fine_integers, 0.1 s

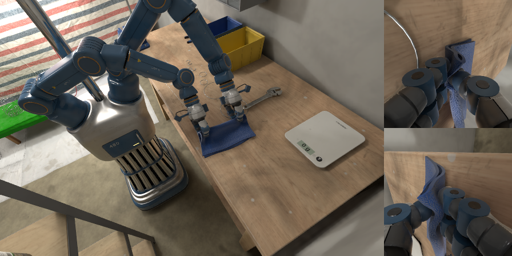R 430 336 40, 68 -5 -73, -73 5 -68, 0, tips 0 -22 114, 15 -2 114, -17 -3 113. L 442 491 39, 68 -6 -73, 73 -6 68, 0, tips 0 11 118, 17 -6 119, -15 -8 120. Camera 825 170 642, -58 18 -80, 47 87 -14
42998,33572,3991,-17261,18612,-7331,0,0,-2221,11393,1530,-196,11433,-1670,-340,11338,44189,49139,3949,18489,16979,6665,0,0,1104,11785,1683,-642,11891,-1538,-848,11984

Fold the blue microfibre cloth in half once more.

43027,33572,3947,-17258,18608,-7331,731,0,-2220,11493,1531,1512,11787,-1519,1467,11793,44215,49140,3956,18487,16965,6686,0,0,1707,11485,1484,-1595,11792,-1539,-1600,11785
